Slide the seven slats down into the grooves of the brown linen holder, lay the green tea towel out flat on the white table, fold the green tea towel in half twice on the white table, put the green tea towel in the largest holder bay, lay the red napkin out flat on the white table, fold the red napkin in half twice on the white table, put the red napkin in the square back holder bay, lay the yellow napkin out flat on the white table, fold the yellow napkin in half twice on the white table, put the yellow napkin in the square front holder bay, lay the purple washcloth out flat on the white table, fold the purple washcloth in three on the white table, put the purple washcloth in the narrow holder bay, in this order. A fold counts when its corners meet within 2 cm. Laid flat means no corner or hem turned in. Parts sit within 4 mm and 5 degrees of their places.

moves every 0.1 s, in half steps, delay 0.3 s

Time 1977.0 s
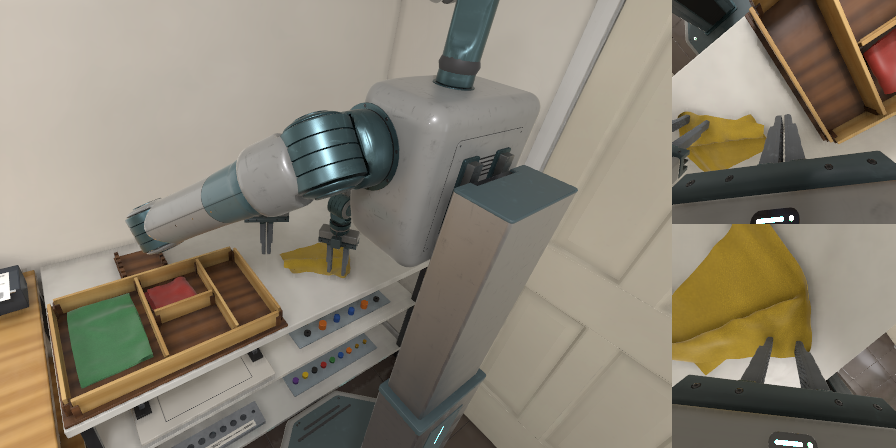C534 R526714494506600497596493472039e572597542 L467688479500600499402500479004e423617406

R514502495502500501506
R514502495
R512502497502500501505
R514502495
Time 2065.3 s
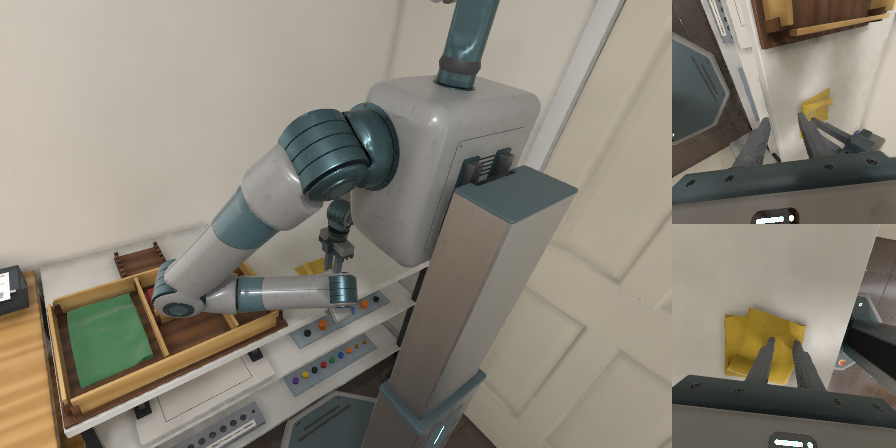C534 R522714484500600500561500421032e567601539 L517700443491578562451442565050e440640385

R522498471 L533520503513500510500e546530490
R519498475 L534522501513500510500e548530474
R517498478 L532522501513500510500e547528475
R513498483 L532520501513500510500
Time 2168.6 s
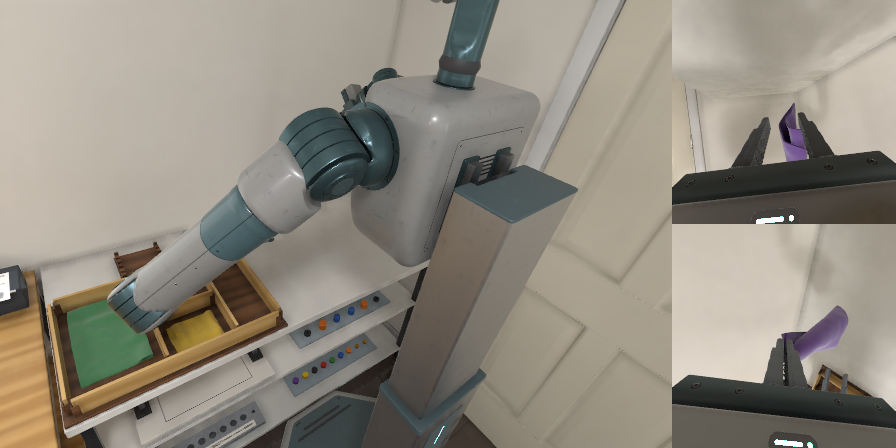C534 R504607545444573539546567442003e618581549 L479672504554531579417500556050e429632369

R499498494500498500500 L499494492503502500503
R498500489500494500500 L495492484503504500495
R495500481500488500500 L489488474501508498500
R492502474500484500500 L484482465501510498496
R489502472500480500500 L482480458502514497500
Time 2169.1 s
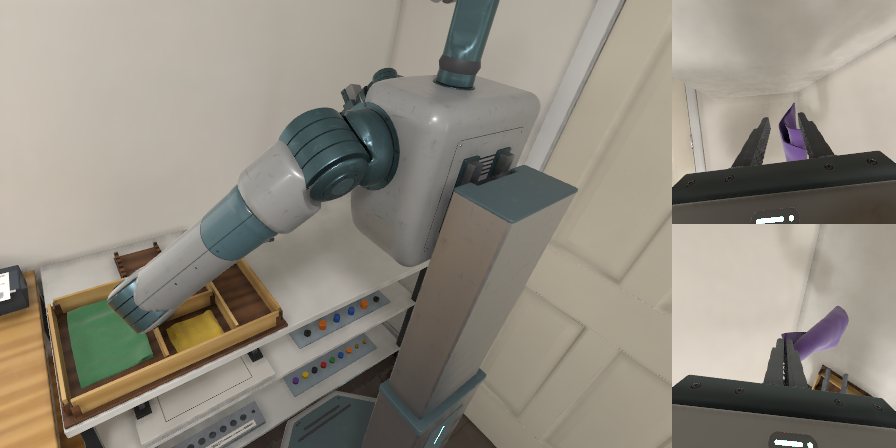C534 R504607545443573539546567442003e618581549 L480672504554531578417500557052e430632369

R489504469500478500500 L480478454505514496496e493490472
R489504469499478502500 L478476453505516496500e492490474
R490506467499476502500 L476476452504516498496
R489506469500476500500 L478476450504516498500
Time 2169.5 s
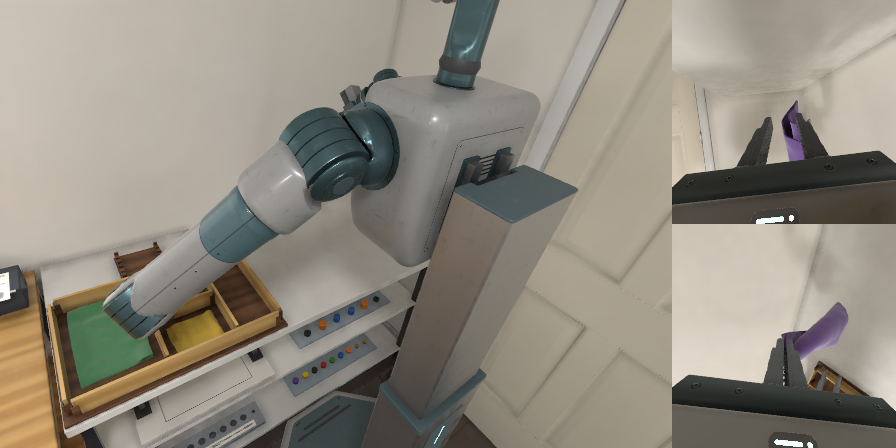C534 R503608542441573534550567446003e619581549 L477670499558530576421500561041e429632365

R490504467500476500500 L480476450502516497497
R489504469500476500500 L482476454504516495500
R489504469500476500500 L485476461504516495500
R490504470500476500500 L489476472504518495500
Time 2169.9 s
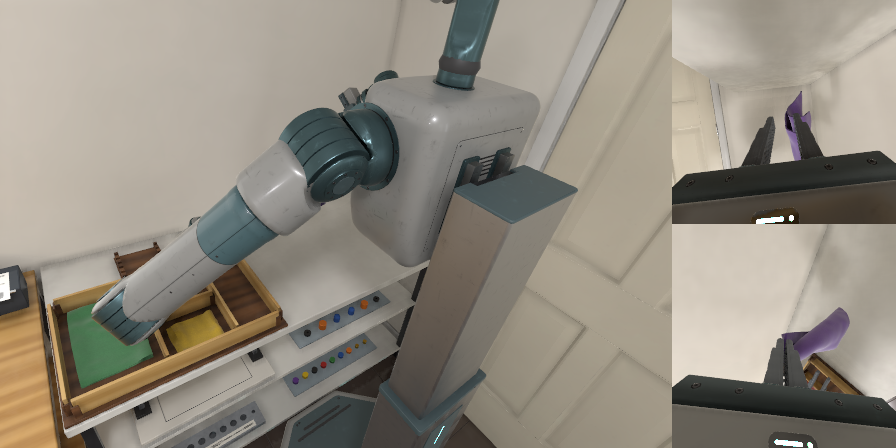C534 R501609537436572526557567453003e620581549 L473666491565527571426500568033e428629360

R491504473500476500500 L495474481504520495500
R491502473499476502500 L498472489505520494500
R492502474499476502500 L503472492505522494500
R492502474502478501500 L505472494505520494500
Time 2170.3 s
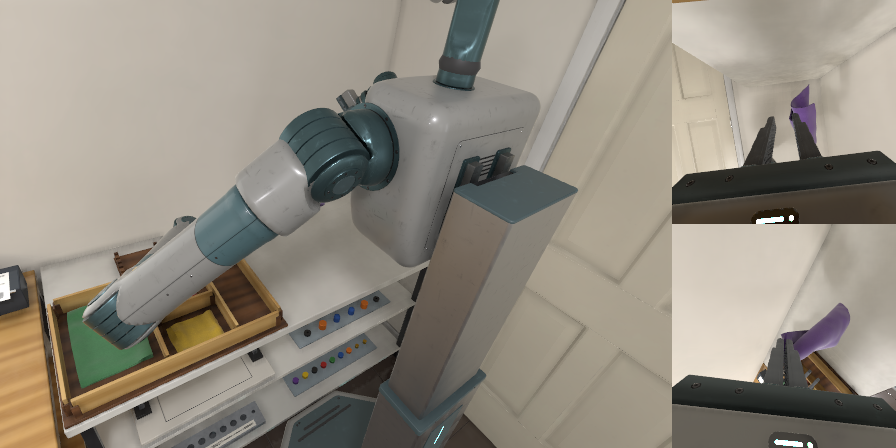C534 R499610532433573517563567461003e621581549 L471662484572524565433500574030e427628358

R491502473502478501500 L504474495504520495500
R491502473500476500500 L504478495502516497500
R491502473500476500500 L501484496502512497500
R491502473500476500500
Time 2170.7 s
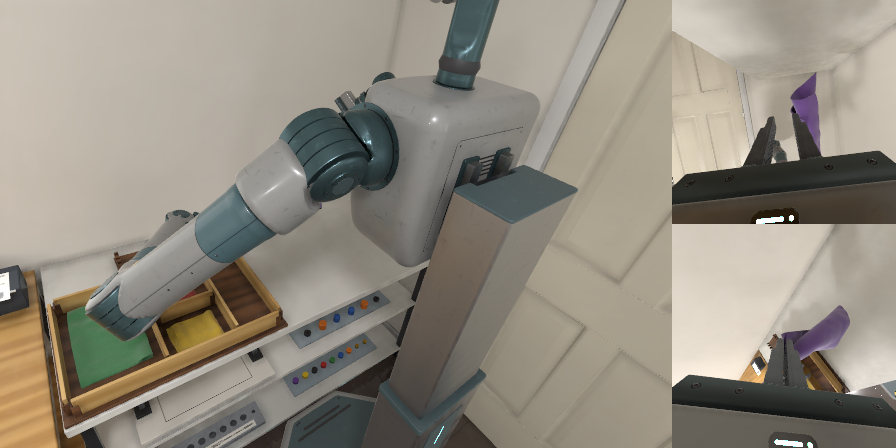C534 R497611527431572508568567470003e622581548 L470658483580520556442500582030e426627362

R491502473500476500500 L502494497
R492502474500478500500
R494502475500480500500
R496502479500484500500
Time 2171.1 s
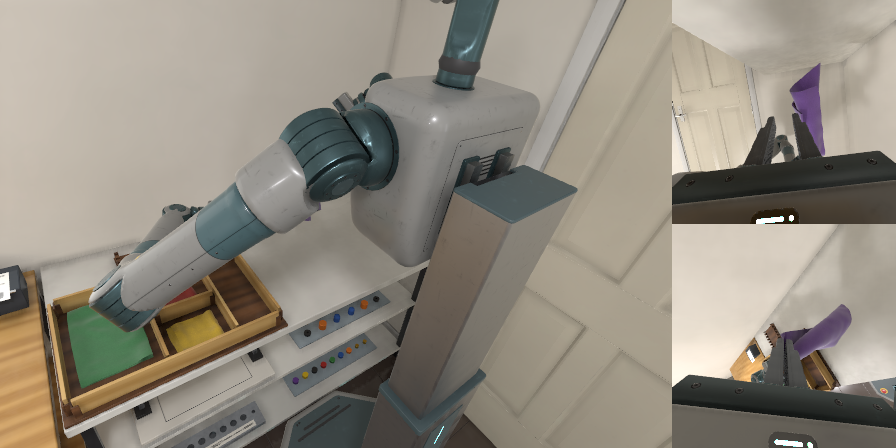C534 R495611524431572500571567478003e621581549 L471655483584518551448500586030e425627366

R497500485500488500500
R499500492500492500500
hold
R502498497
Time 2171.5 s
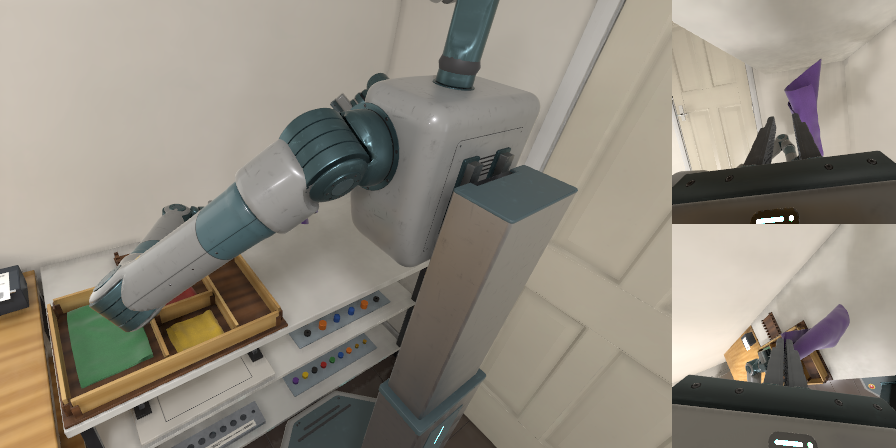C534 R494612519432573490573567488003e620581549 L471655483585517550449500586030e425627366

hold
hold
hold
hold
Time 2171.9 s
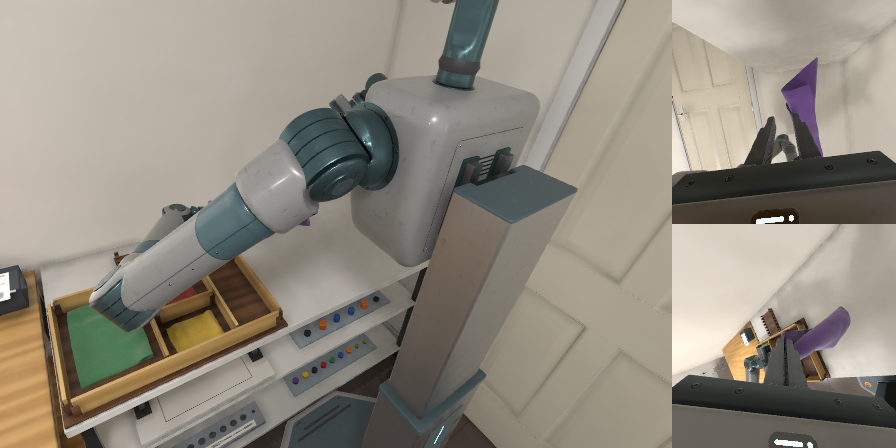C534 R493612518432573488573567490003e619581549 L471655483585517550449500586030e425627366

hold
hold
hold
hold
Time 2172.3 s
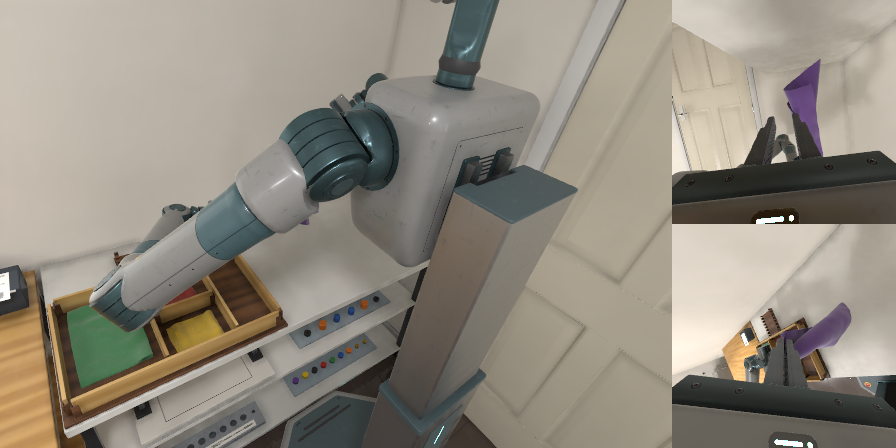C534 R494612518432573488573567490003e620581549 L471655482585517550449500586030e425627366

hold
hold
hold
hold
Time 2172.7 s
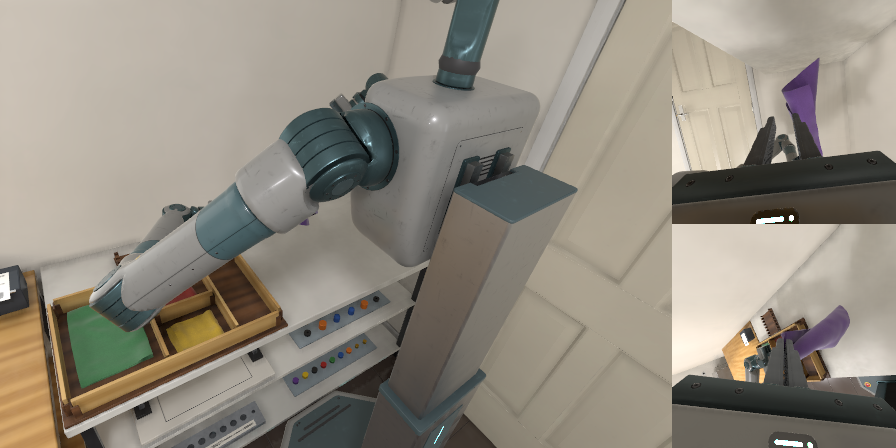C534 R494612518432573488574567490003e620581549 L471655483585517550449500586030e425627366

hold
hold
hold
hold
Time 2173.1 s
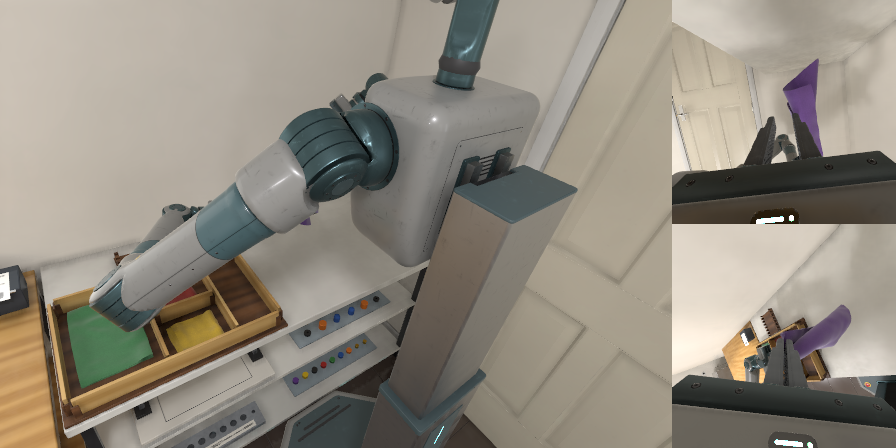C534 R494612518432573488574567490003e620581549 L471655483585517550449500586030e425627366

hold
hold
hold
hold
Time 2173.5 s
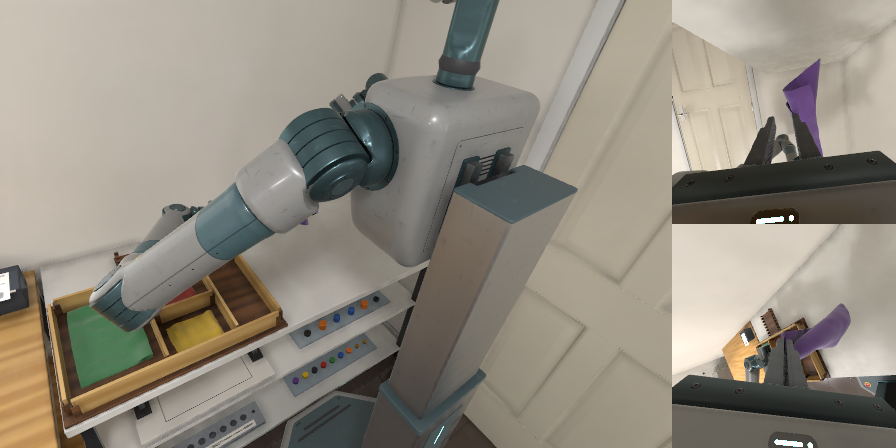C534 R494612518432573488574567490003e620581549 L471655483585517550449500586030e425627366

hold
hold
hold
hold
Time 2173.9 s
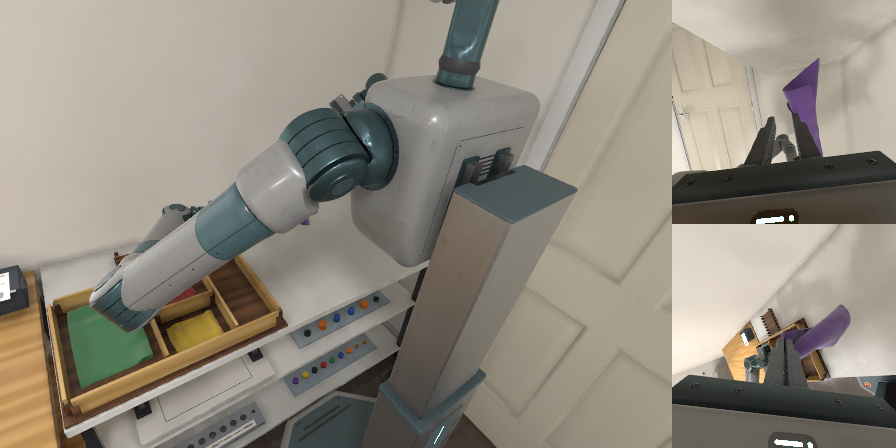C534 R494612518432573488574567490003e620581549 L471655483585517550449500586030e425627366

hold
hold
hold
hold
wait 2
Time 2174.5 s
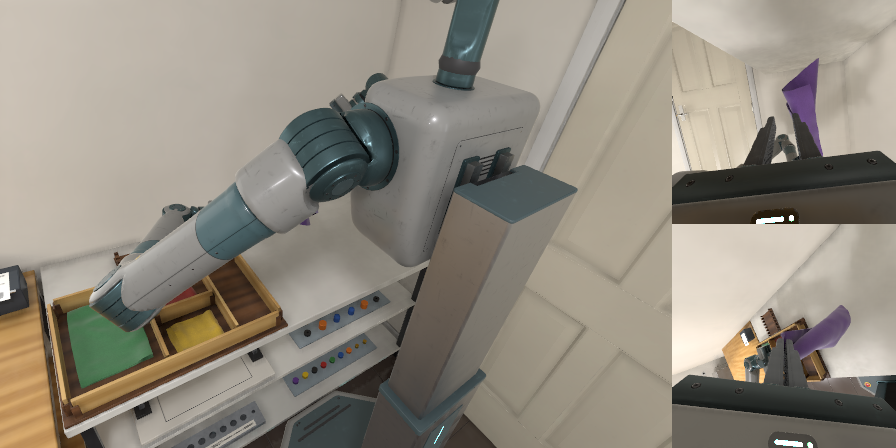C534 R494612518432573488574567490003e620581549 L471655483585517550449500586030e425627366

hold
L503498502499502502500
L506498505497504500503
L510496510494506498500e494494531
L515496514492508497495e494496541
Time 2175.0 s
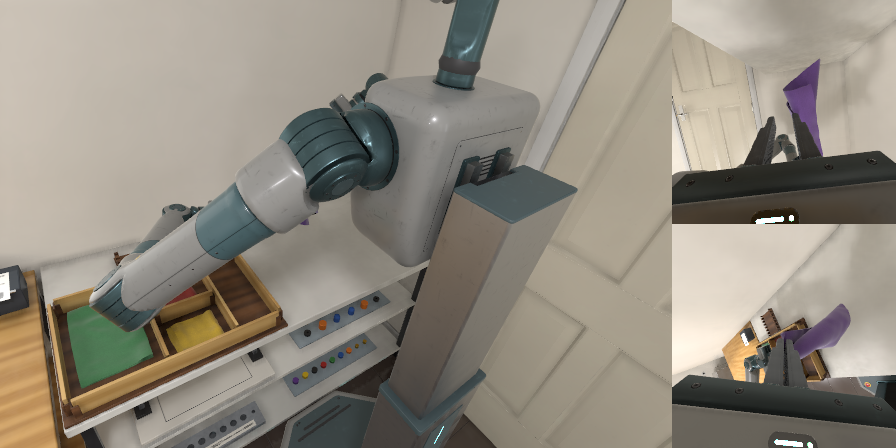C534 R494612518432573488574567490003e620581549 L471655483585517550449500586030e425627366

L518494519491510496500e496496548
L520494520489510494500e498498552
L519494522489510494500
L520494520489512494497
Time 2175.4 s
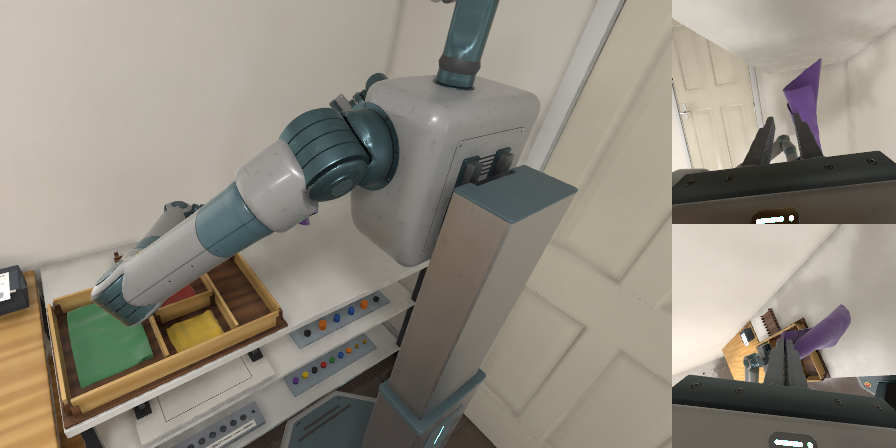C534 R494612518432573488574567490003e620581549 L472655484586518547452503587026e424627369

L520494520489512494500
L520494520489512494500
L520494520488512496500
L520494520488512496497
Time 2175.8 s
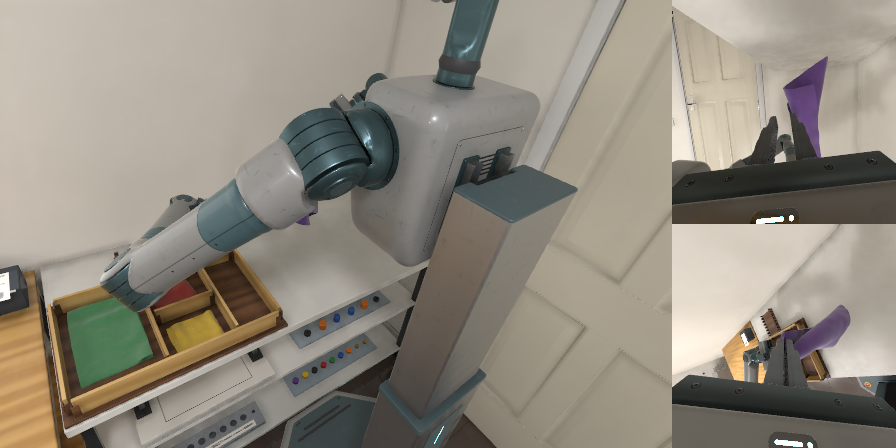C534 R494612518432573488574567490003e620581549 L475654488590517541457510590023e424626377

L519494522490510497500
L520494523491510496500
L520494520491510496500
L518492519489510494500
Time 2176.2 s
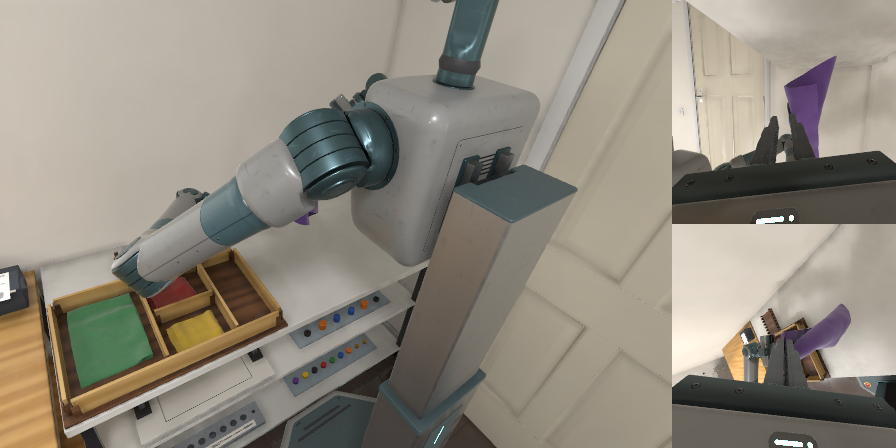C534 R494612518432573488574567490003e620581549 L478653492593517533464517592020e425626386

L515494514491508496500
L510496510494506498503
hold
L503498500500502500495
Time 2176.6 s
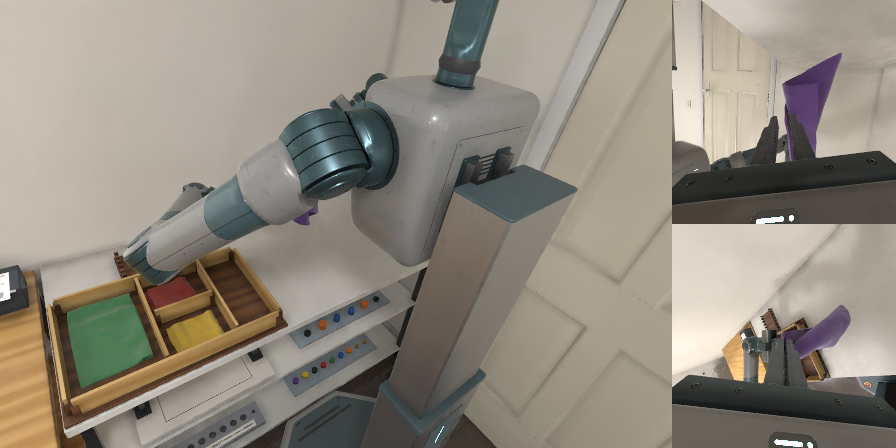C534 R494612518432573488574567490003e620581549 L481652496595516526470524593020e426626395

hold
L502498497
L501498498
hold
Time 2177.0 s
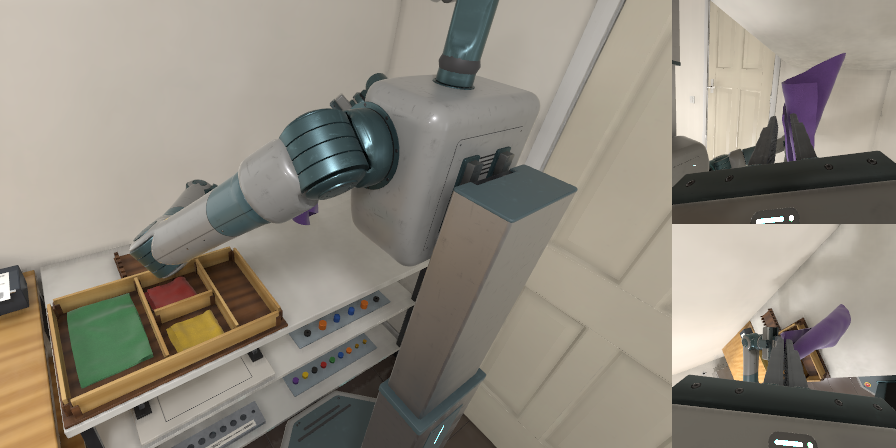C534 R494612518432572488573567490003e620581549 L482652497596515523473527593018e427625398

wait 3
L504498498
L510498497
L514500498
L518500499498500499503
L520500500
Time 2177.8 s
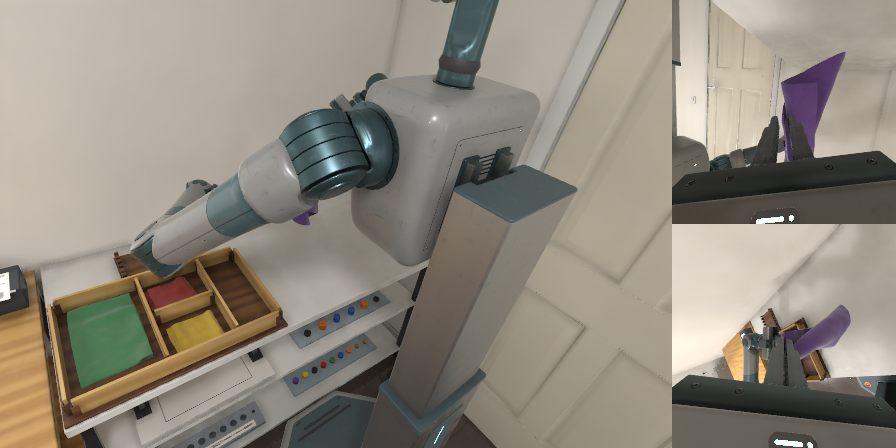C534 R494612518432573488573567490003e620581549 L482652497596515523474526593018e427626399

L520500500
L520500500500500500495
L520500500
L519500502e502500507
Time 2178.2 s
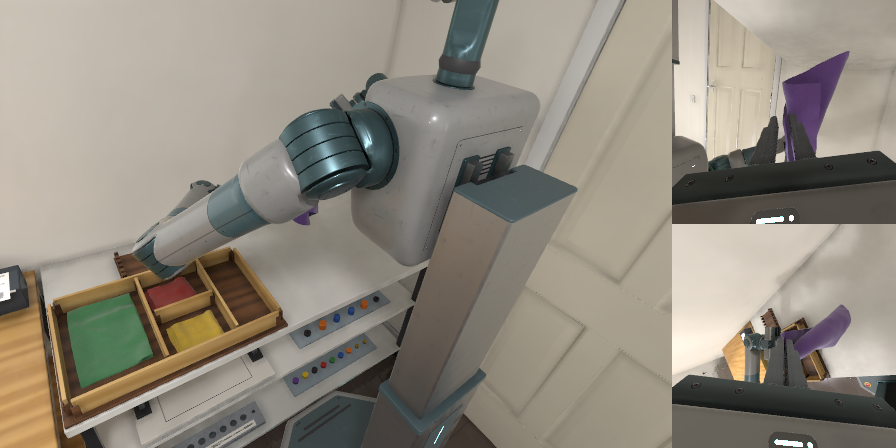C534 R494612518432573488573567490003e620581549 L485652498596515523474527593021e428626399

L516500502
L516500502
R500498497 L514500501
L516502499
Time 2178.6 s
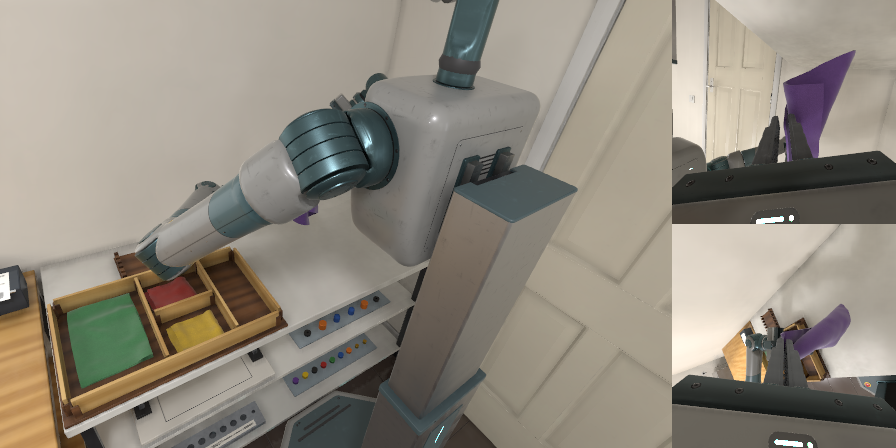C534 R494612518432573488573567490003e620581549 L489653498596515523474527593016e429627399

L516500499
L514500501
L510500500
hold
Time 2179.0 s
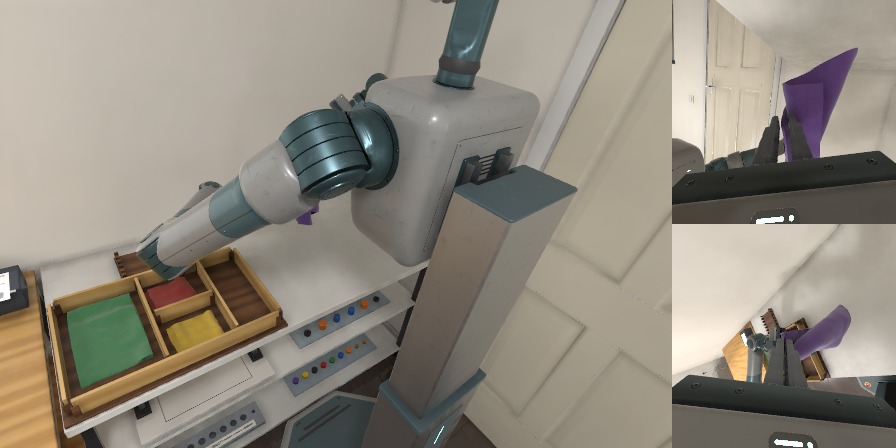C534 R494612518432573488573567490003e619581549 L491653499596515523474527593016e429628399

L504498498
hold
hold
hold
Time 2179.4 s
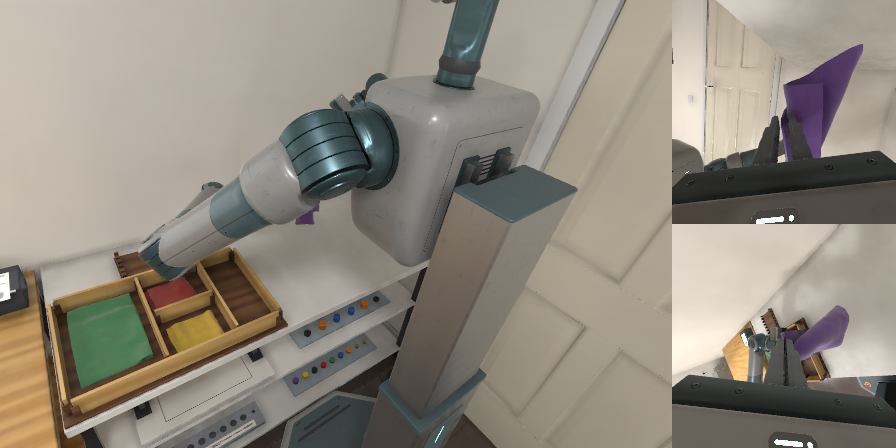C534 R494612518432573488573567490003e619581549 L492654499596515523474527593016e430628400

hold
hold
hold
hold
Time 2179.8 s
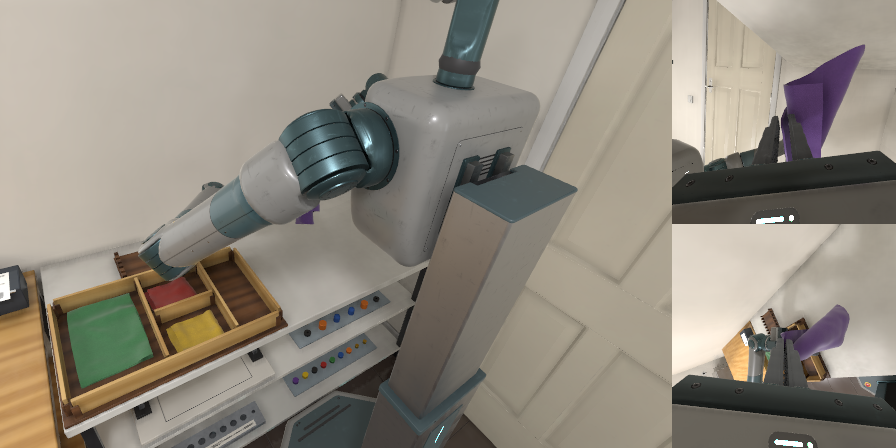C534 R494612518432573488573567490003e619581549 L493653499596515523474527593016e430628400

hold
hold
hold
hold
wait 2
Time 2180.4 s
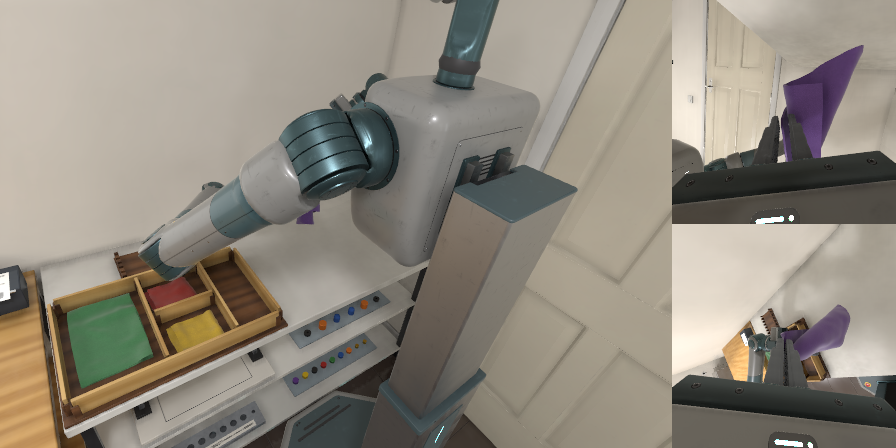C534 R494612518432573488573567490003e619581549 L493653499596515523474527593016e430628400

hold
hold
L501498496500500500497
hold
